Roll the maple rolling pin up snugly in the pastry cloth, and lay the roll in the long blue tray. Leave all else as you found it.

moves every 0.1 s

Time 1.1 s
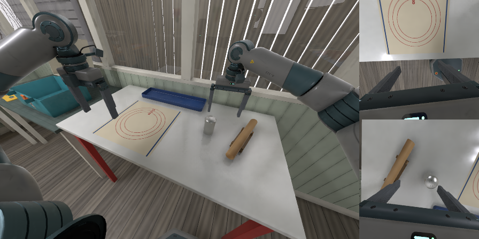C540 R553587367500600500405500530128e608541305 L420570343500600500595500470128e355541305 E518539

R501499499500500500497 L501499499
R502500498500501500500
R505502496500502500494e504498497
R511505493500505500500e511494493
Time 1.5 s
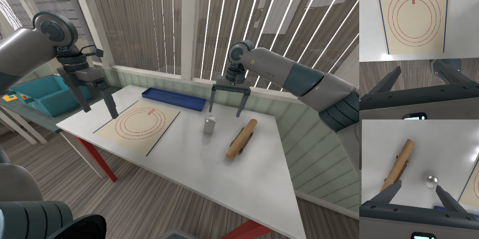C540 R554587367500600500405500531119e608541305 L420570343500600500595500470128e355541306 E518539

R518507490500507500490e517490489
R525510487500510500500 L501498498
R530514485500513501490
R533518483500514501500e531508480
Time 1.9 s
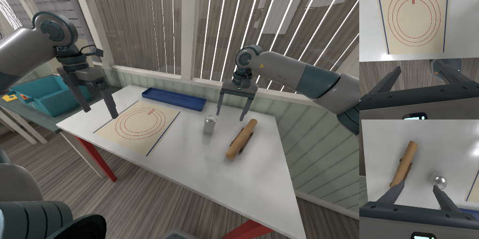C540 R561591363500600500409500542099e615539301 L420570343500600500595500470128e355541306 E518539

R535521481500516500491
R536520480500516500500
R536518480500516500493
R534517481500514500500
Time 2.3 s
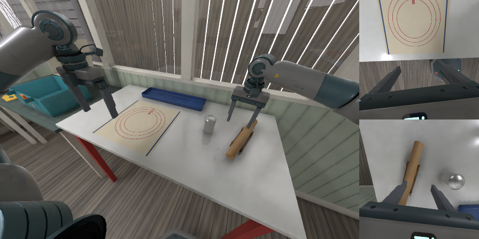C540 R573597357500600500418500557083e626542294 L420569343500600500595500470128e355540306 E518539

R531516483500513500497
R524514486500510500500
R518510489500508500500
R511506493500505500500
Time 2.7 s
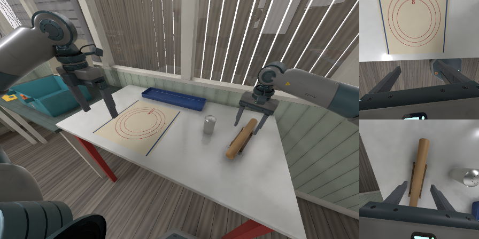C540 R580602353500600500425500566080e633545288 L420569343500600500595500470128e355540306 E518539

hold
hold
R501499498
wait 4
R501499498
hold
hold
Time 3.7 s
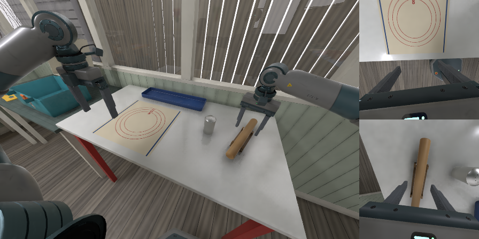C540 R581602353500600500426500567080e634545287 L420569343500600500595500470128e355540306 E518539

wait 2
R500502499
R500506499500500500497
R500513499500500500507
R501518499500500500490
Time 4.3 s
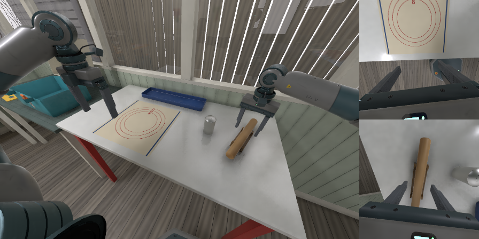C540 R581604353500600500426500567080e634546287 L420569343500600500595500470128e355540306 E518539

R501523499
R501526500
R500527500
R500526500500500500492
